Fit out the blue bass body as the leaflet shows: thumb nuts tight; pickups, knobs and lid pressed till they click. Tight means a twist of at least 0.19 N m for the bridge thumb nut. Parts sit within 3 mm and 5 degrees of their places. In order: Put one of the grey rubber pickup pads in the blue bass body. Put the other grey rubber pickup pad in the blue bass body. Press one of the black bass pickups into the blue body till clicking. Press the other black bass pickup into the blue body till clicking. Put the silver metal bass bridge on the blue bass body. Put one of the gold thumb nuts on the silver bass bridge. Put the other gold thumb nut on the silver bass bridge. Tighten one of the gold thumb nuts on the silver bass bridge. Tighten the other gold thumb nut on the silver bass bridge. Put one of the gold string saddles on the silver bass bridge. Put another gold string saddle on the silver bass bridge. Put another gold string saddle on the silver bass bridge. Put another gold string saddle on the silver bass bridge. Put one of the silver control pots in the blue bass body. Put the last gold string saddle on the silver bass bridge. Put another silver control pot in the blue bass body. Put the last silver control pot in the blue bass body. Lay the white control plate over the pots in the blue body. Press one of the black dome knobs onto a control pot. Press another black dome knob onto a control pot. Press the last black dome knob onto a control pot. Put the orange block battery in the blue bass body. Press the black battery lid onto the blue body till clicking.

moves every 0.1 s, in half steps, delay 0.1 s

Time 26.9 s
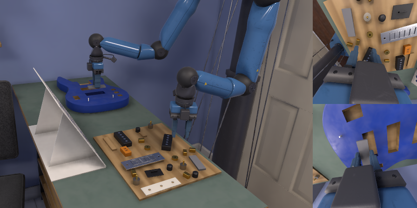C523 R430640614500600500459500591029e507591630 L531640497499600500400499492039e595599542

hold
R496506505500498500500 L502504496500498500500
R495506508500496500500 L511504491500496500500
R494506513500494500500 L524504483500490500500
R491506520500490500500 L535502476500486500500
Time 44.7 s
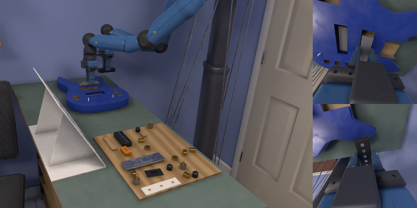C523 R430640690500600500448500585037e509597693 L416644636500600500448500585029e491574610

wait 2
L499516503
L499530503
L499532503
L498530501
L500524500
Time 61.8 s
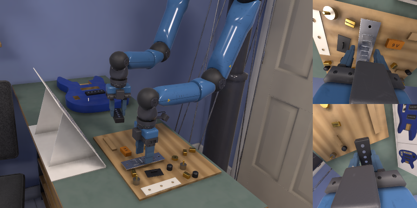C523 R467640533500600500405500468037e507586602 L498656480500600501449499586059e560593530

L499524503
L500516500
L500510500
hold
L501504502
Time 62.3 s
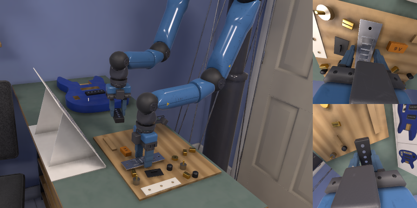C523 R467640533500600500405500468037e507586602 L497660481500600501448499585059e560593529

L501504502500500500477
hold
hold
hold
hold
hold
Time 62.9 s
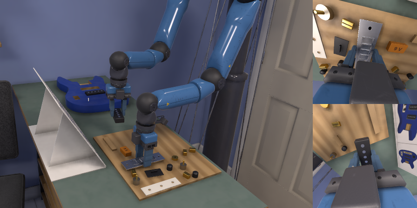C523 R467640533500600500405500468037e507586602 L497660481500600501448499585050e560593530

hold
hold
hold
L502502499
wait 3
R496502509500502500500 L503492501
R491502520500506500500 L501480502
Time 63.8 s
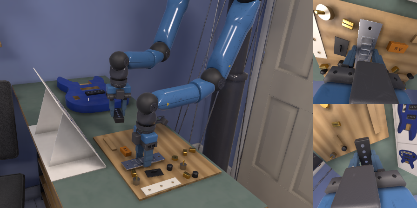C523 R467640533500600500405500468037e507586602 L497660481500600501448499586050e560593529

R484504536500512500500 L496460509
R476502552500520500500 L490440518
R465502573500526500500 L482434535500498500500
R457502590500532500500 L473438552
R449504604500540500500 L463454570500496500500
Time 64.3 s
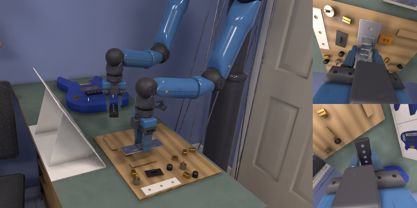C523 R460640548500600500401500486037e507590610 L495646486500600500447499585050e560593531

R444504615500544500500 L452472586500494500500
R442504620501544502500 L445488602500494500500
R441502621503544501500 L440498612500494500500
R441502621502544499500 L438502616500494500500
R441502621500546500500 L436502617503494501500
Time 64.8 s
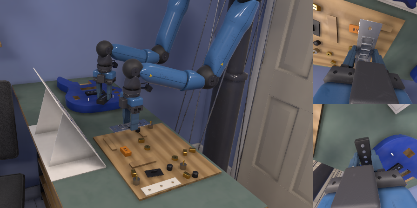C523 R444640580500600500404500527037e508595625 L480640513500600500443501582050e556593538

R442504620501546502500 L436502617503494501500
R441504621503544501500 L436502617501494502500
R440502619503544501500 L438502616500494500500
R440502617501544502500 L439500610500494500500
R447502608501540502500 L446500599501494502500
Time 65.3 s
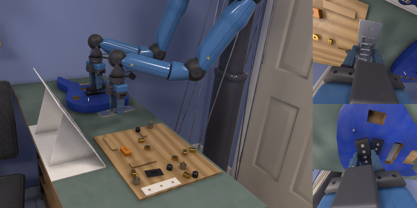C523 R428640613500600500424500565037e504595634 L463640545501600500438501578050e544589548

R453502595500536500500 L455502584501494502500
R462502575502530499500 L466502563
R471504560503522501500 L474500546501498502500
R482508539501514502500 L485500526
R489510521501508502500 L493502511
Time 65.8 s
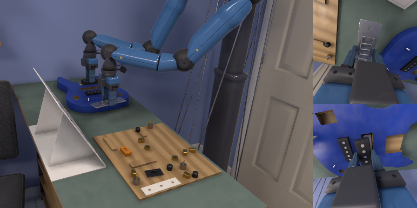C523 R417641635500600500446500584037e496593640 L452640564500600500435500576050e533582556

R495508508501504502500 L498502504
R499508503
hold
hold
hold
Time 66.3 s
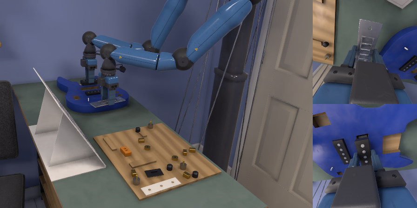C523 R416642637499600500448500586037e496592641 L452640565500600500435500576050e531581556

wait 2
R499514498
R499526498
R499528498
R500528500
R500522500
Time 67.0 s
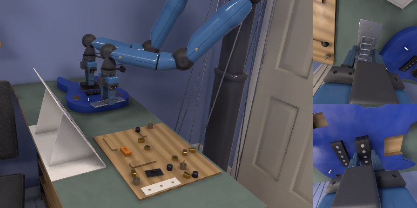C523 R416646637500600500448500586037e496592641 L452640565500600500435500576050e531581556

R503516501
R502508499500500500500
hold
hold
hold
